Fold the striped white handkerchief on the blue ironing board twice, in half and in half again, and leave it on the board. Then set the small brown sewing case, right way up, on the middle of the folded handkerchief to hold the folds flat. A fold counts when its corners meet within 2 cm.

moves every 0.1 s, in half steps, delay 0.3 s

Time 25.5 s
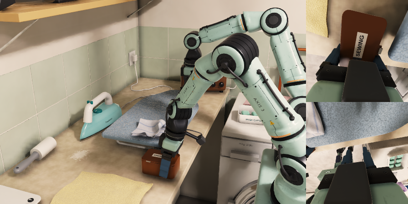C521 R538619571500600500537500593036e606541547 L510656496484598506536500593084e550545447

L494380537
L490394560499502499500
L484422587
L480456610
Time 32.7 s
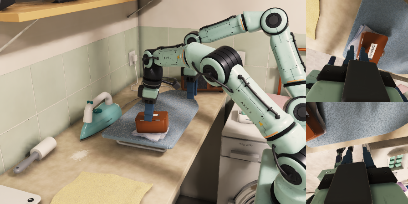C521 R538619571500600500537500593036e606541547 L493625530490599506515495599009e545558468

L499500499500500500500
hold
hold
L501514499501500499500
L500528497504500498500
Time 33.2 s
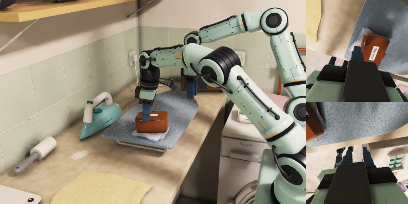C521 R538619571500600500537500593036e606541547 L491625528490599507514495599000e544558467

L500550494507502498500
L497566495508502499500
L498574496
L500572500506500500500
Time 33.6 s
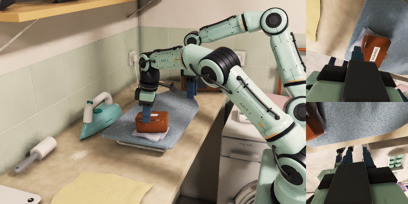C521 R539619571500600500537500593036e606541547 L491628528491599508514494599000e543559466

L500558500
L501542501
L504522501
L509510502
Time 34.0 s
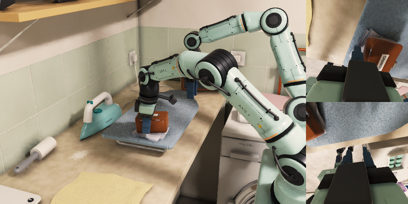C521 R539619571500600500537500593036e606541547 L491639528491599511515490598000e541560465

L513504503
L517500505
L517500505
L517500505
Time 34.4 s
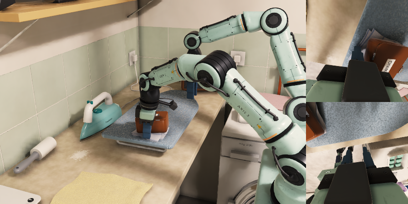C521 R538619571500600500537500593036e606541547 L492643528491599512515489598000e541560465

L513502503
L510498501
L506486500
L504468496
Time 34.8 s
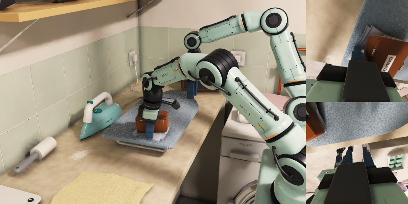C521 R539619571500600500537500593036e606541547 L494643529491599512515490598000e542559465

L510436485
L524408473
L544392459
L566392446
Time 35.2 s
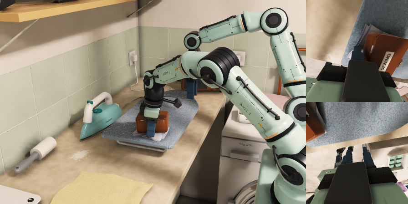C521 R538619571501600500537500593036e606541547 L496639528491599512515490598000e543557464

L582406434
L592420426499500499540
L590438422499500499540
L582452426499500499540
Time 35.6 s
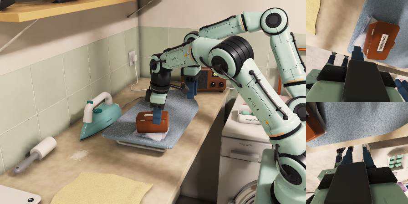C521 R538619571501600500537500593036e606541547 L503624522491599512515489598000e549549457

L563468441499500499540
L546480458499500499540
L526490477499500499516
hold
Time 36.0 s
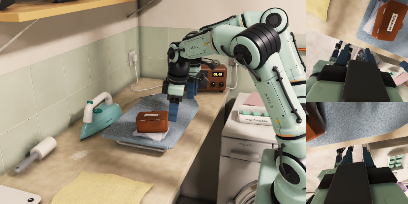C521 R539619571500600500537500593036e606541547 L518613509491599512515489598078e561538440

L504498498500500500500
hold
hold
L500500500
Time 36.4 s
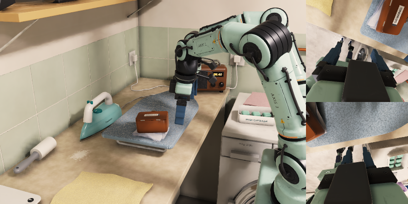C521 R539619571500600500537500593036e606541547 L521612506492599512515490598094e563537436

hold
hold
hold
hold
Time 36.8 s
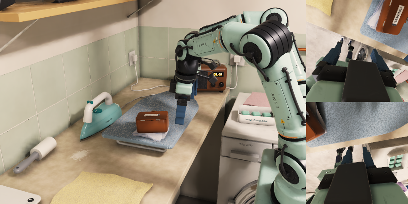C521 R539619571500600500537500593036e606541547 L521612506491599512515490598094e563537436

hold
hold
hold
hold
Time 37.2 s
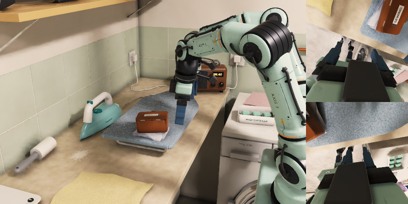C521 R538619571500600500537500593036e606541547 L521612506491599512515490598094e563537436

done
